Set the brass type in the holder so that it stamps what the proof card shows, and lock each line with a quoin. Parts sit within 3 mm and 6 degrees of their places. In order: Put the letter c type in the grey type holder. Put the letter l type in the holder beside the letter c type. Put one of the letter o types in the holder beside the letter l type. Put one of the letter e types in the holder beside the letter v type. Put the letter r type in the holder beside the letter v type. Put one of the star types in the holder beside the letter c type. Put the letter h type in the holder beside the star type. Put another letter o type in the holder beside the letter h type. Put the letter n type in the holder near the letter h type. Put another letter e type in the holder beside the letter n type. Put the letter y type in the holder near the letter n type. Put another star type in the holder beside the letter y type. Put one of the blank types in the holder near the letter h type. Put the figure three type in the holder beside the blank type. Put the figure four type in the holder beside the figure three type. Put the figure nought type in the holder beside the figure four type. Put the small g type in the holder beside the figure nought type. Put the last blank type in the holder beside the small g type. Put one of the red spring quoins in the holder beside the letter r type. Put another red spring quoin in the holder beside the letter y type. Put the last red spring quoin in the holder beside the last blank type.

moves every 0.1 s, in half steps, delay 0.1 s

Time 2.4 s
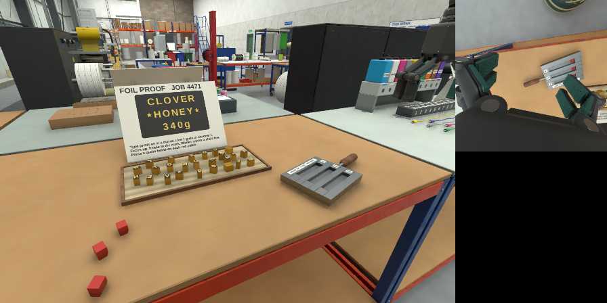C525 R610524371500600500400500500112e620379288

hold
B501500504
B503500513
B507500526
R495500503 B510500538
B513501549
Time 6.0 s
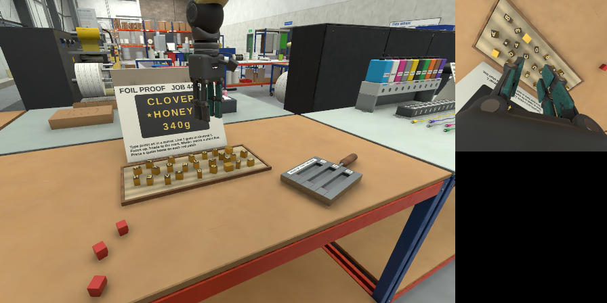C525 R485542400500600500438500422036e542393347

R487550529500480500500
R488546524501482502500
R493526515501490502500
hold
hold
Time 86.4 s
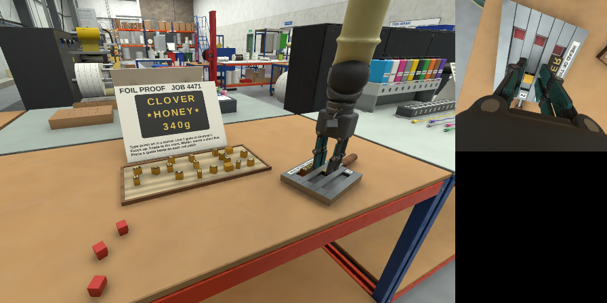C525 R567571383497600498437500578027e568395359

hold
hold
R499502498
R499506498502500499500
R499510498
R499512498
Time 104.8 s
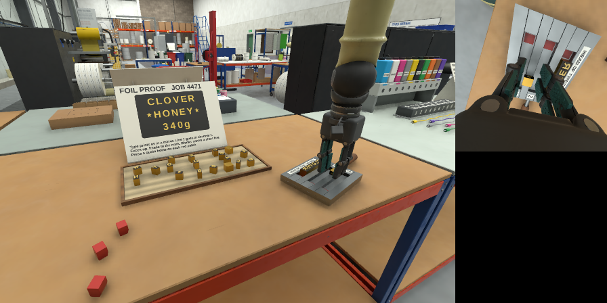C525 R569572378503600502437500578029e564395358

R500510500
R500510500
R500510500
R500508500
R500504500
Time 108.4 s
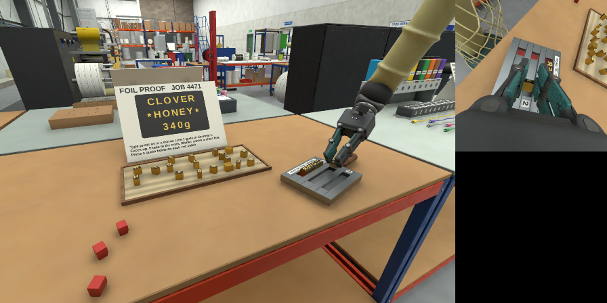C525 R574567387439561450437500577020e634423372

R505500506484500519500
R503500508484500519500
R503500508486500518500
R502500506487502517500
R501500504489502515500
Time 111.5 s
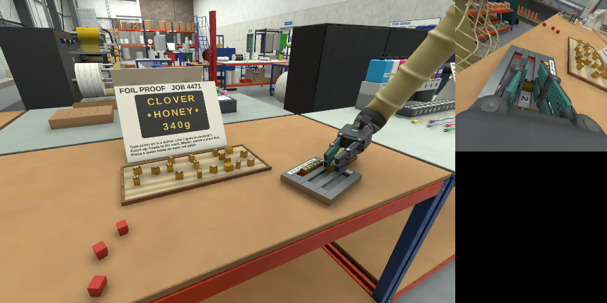C525 R576572391427534441437500578020e645445377

hold
hold
hold
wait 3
R500496500
R499492498
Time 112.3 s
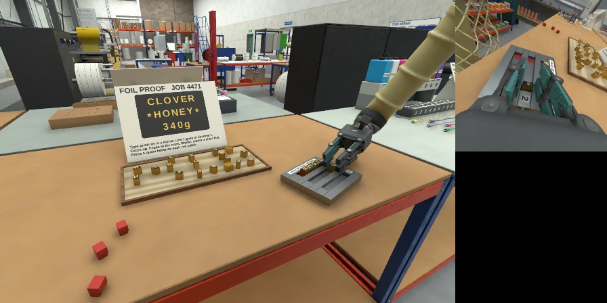C525 R576572391427534441437500578027e645445377

R499486498
R498478497503500498500
R496476495507500493500
R496484495511500485500
R496492495515500479500
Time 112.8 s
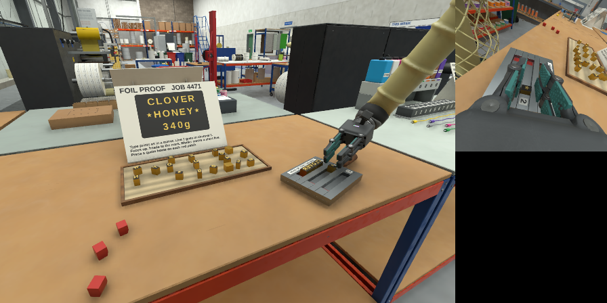C525 R576568390428539442437500578027e642436375

R494492495518500480500
R494492495518500480500
R495490496516500478500
R495490496516500478500
R494492495516500478500
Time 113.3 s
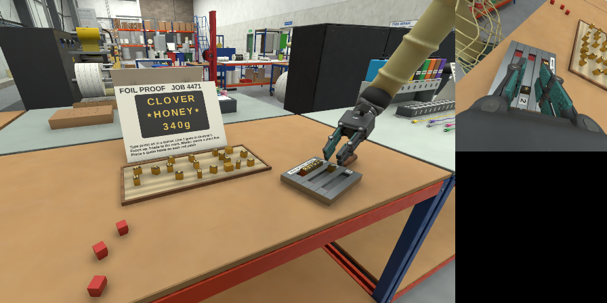C525 R575566389437559449437500578027e634423372

R494492495516500478500
R495492496516498478500
R495494496518498480500
R495498496518500480500
R496498495516500481500
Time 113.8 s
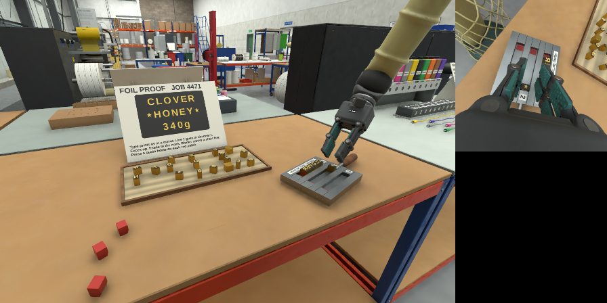C525 R573564388452579461437499578027e618407366

R498498497509500489500
hold
hold
hold
hold
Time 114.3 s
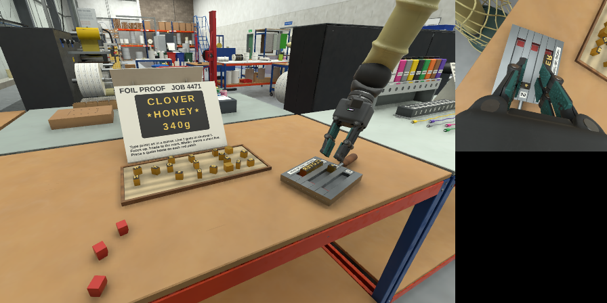C525 R573564388457584466437500578027e614404365

hold
R496498498
hold
hold
R480494502499494498500
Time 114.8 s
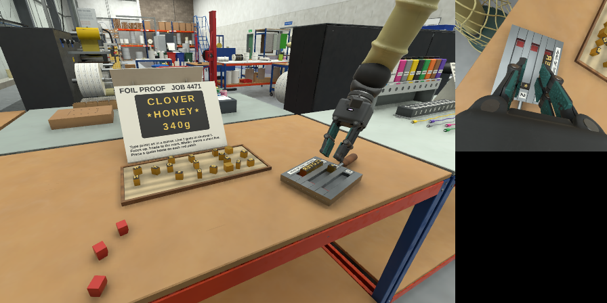C525 R573564388457584466437500578027e614404365

R459488505499486498500
R445486506500482500500
R440488506500480500500
R436488507500478500500
R429490507500478500500
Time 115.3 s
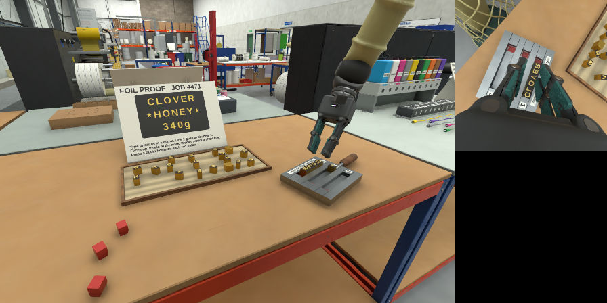C525 R561561390464584460426501567027e600403367

R421492508500476500500
R420494509500474500500
R418494510501472502500
R412494512501472502500
R408496513498472501500
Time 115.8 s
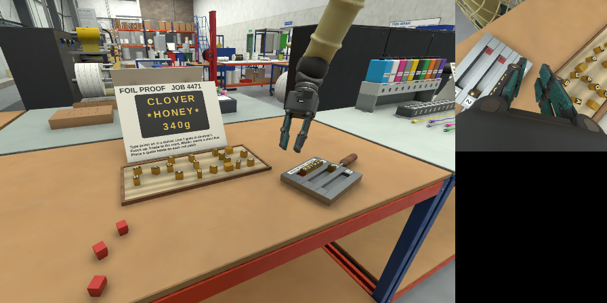C525 R541560392474584453413501550027e584405370

R403498513498470501500
R402498512501470502500
R404498511501470502500
R403500509500470500500
R401502510500470500500
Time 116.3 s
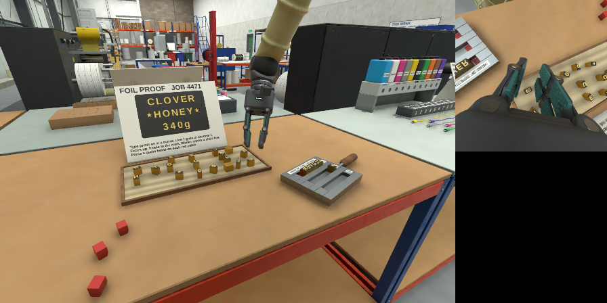C525 R513559396490584446402501520027e556412371

R401504510501470502500
R403504513501470502500
R407506515501470502500
R411506517500472500500
R416508517500474500500
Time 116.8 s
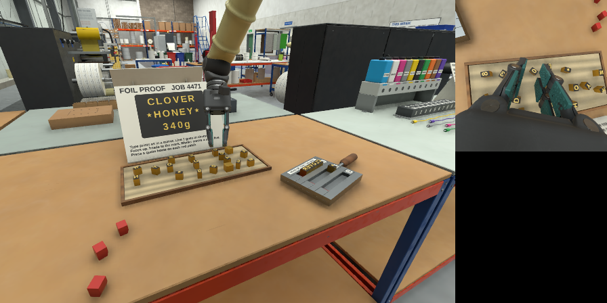C525 R486560399506584446400501491027e534424370

R419508514501474502500
R425506512501476502500
R428506510500476500500
R433510509500478500500
R437512509501480502500
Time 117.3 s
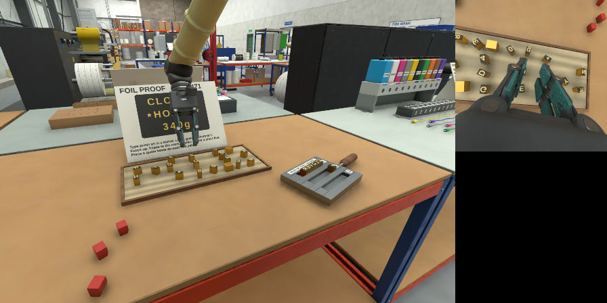C525 R467562403517584448405501469027e521435368

R446512507501482502500
R456514505500486500500
R475514503500492500500
R493514500
R500508500
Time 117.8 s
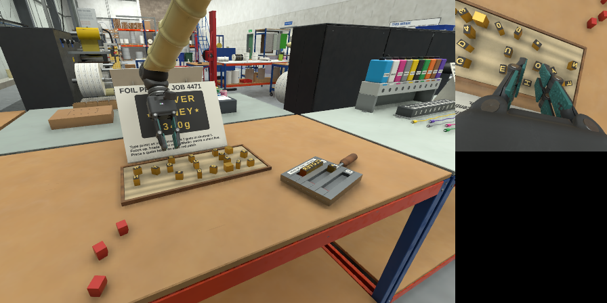C525 R454565405525583451410501455027e511446367

R502506499
R502504499
hold
hold
hold
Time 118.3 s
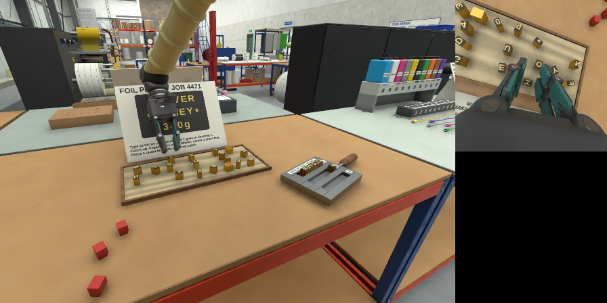C525 R454567405525584451410500455027e511447367

hold
hold
hold
R502500499
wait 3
R499506498500506500500
R499514498500510500500
R499522498
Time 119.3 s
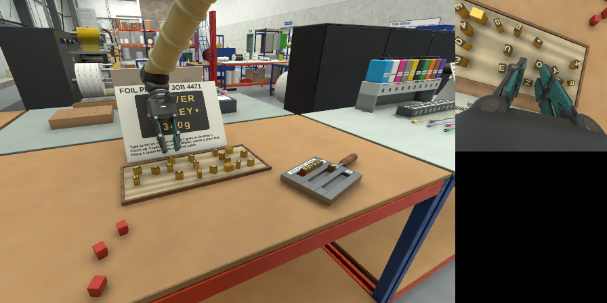C525 R454568404523584450409500458027e511448367

R500526500
R499522498
R499514498
R500508500
hold
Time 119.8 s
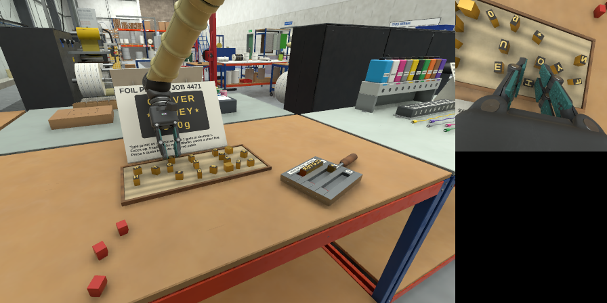C525 R454574404522584450409500459027e510451368

R500502500500502500500
hold
hold
hold
R500498497
R501498494
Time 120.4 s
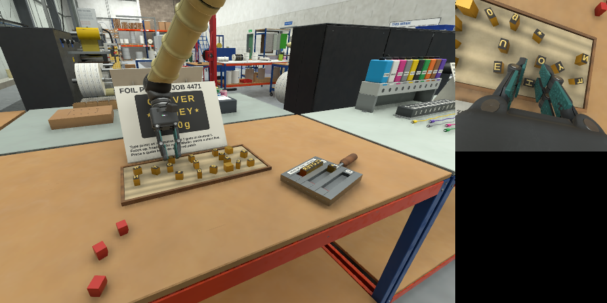C525 R454574404522584450408500460027e510451368

R501498494
hold
hold
hold
R500500500500500500486
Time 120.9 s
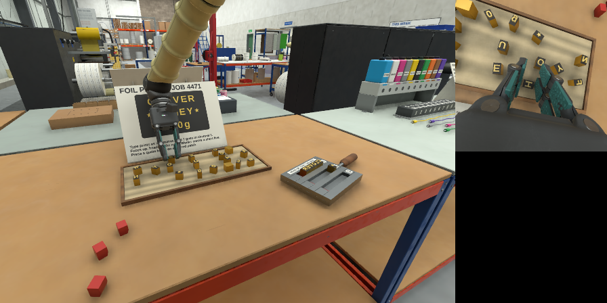C525 R454574404522584450408500460027e510451368

hold
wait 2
R500496500
R499492498500500500490
R500484497
R502474499
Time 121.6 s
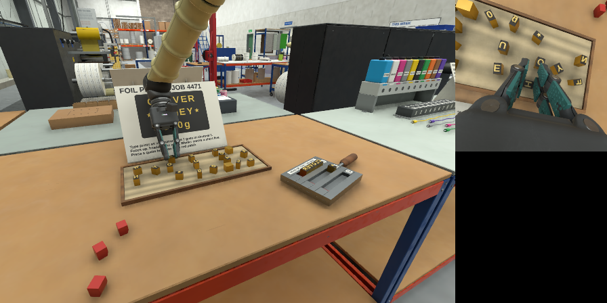C525 R454573404522584450408500460020e510450368

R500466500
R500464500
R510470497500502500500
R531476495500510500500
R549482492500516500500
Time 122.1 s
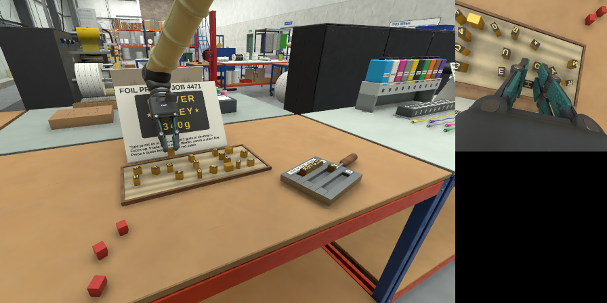C525 R456565403521584450408500462020e514442367

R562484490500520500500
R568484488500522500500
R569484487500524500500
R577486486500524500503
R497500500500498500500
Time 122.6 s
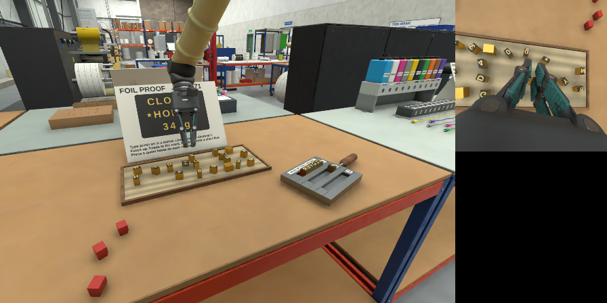C525 R471561401511584447402500479010e526430369

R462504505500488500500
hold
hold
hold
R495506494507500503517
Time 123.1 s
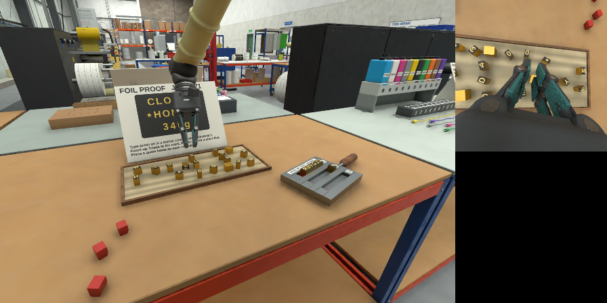C525 R471561401511584447402500479013e526430368

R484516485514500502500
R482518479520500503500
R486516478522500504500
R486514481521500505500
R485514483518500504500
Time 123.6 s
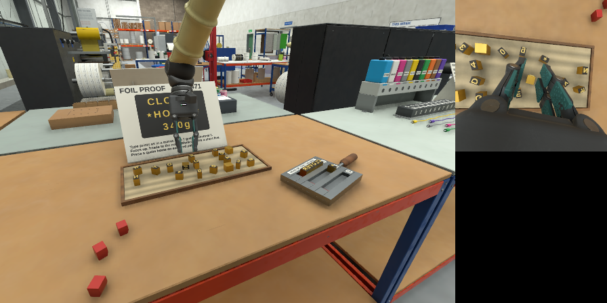C525 R468565396509591460402500479030e521424362

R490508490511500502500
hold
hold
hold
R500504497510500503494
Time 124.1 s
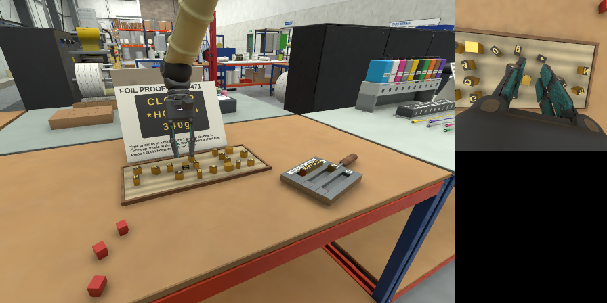C525 R466567395508594466402500479030e519422359

R500506493518500504500
R500506490525500504500
R500508493529500506500
R501512494529500506500
R502512496526500506500
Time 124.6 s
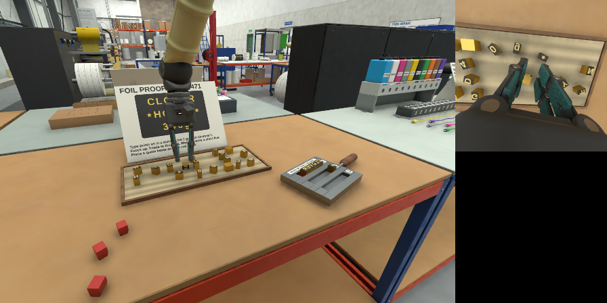C525 R466569393503599486402500479024e514415349

R500510497518500504500
R499508496511500502500
R499504498506500501500
hold
hold
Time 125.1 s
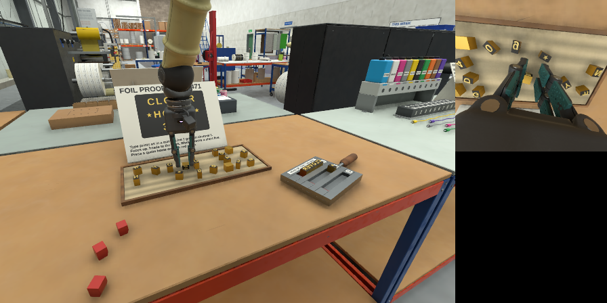C525 R466571393500600498402500479024e511413345

hold
R500502500
R502508499
R503510500
R503510500
R502510499
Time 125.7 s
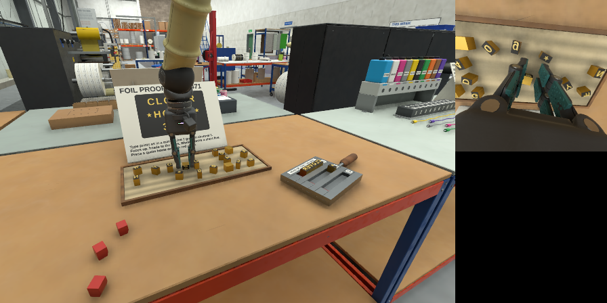C525 R467573393500600498402500479024e511414346

R500510497
R499508498
R500504500
R503504500
R503506500
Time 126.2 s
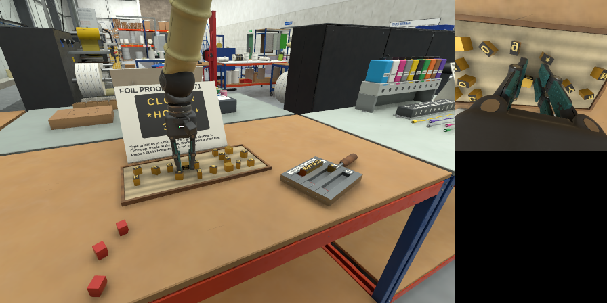C525 R467575393500600498402500479024e510416346

R500500500
hold
hold
hold
hold
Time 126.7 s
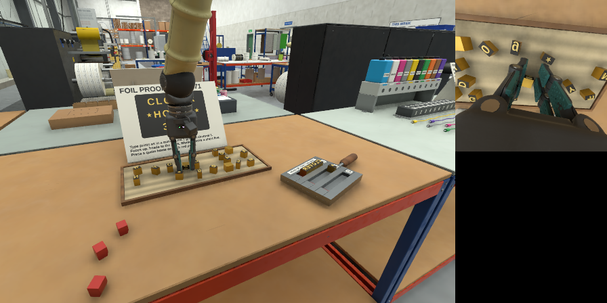C525 R467575393500600498402500479024e510416346

hold
R502498499
hold
R502498499
R502500499
hold
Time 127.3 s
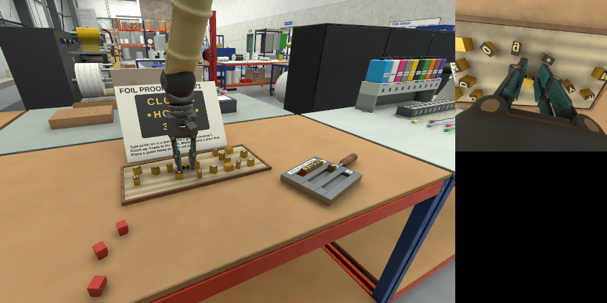C525 R467575392500600498402500479024e510415346

R500502500
R500504500
R500500500
hold
hold
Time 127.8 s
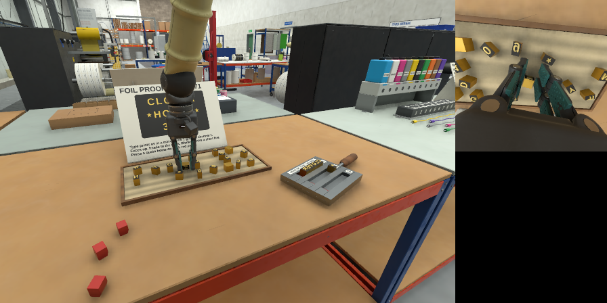C525 R467575392500600498402500479024e510415346

hold
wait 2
R500498500500500500503
R498498501
R497500500
hold
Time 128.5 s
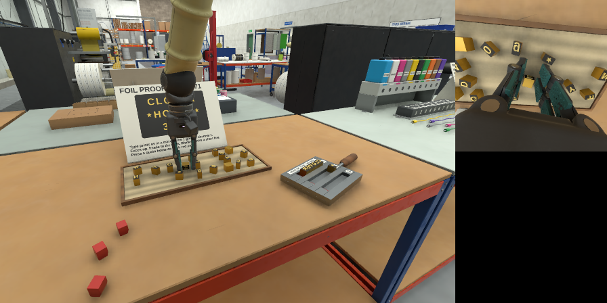C525 R467575393500600498402500479027e510415346

hold
R500502500
R499504498
R499506498
R500506500
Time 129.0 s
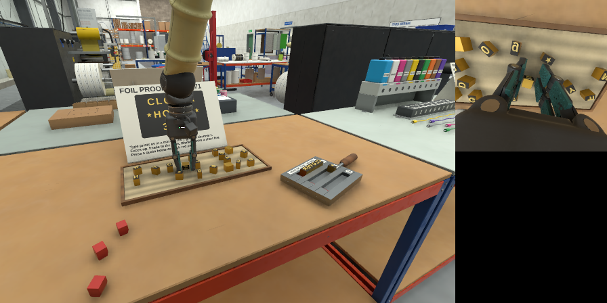C525 R467576392500600498402500479027e510416346

R502506499
R502506499
R500506500
R498506501
R500504500
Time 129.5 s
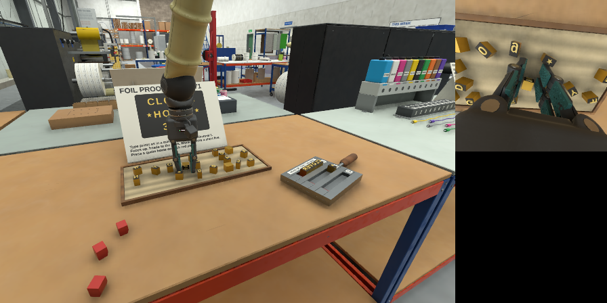C525 R467578393500600498402500479027e509417347

R502502499
R502502499
hold
hold
hold
R500498500500500500490
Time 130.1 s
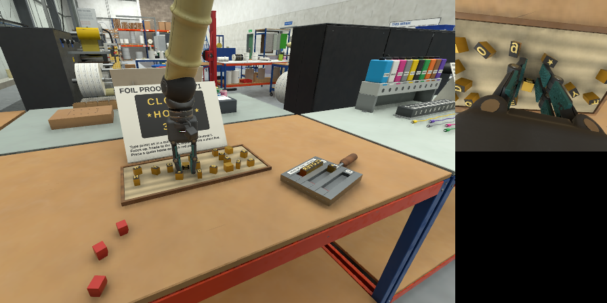C525 R467578393500600498402500479027e509418347

hold
hold
hold
hold
R500500500500500500495
hold
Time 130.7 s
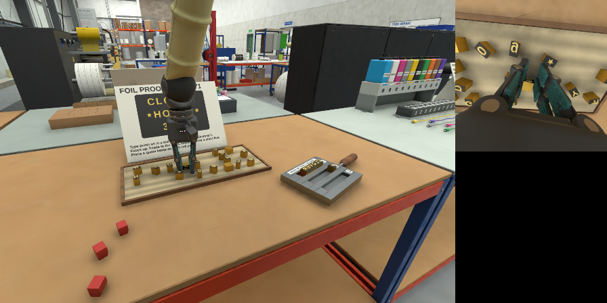C525 R467578393500600498402500479020e509418347

hold
R500496500
R499490498
R499484498
R499478498
R500472500
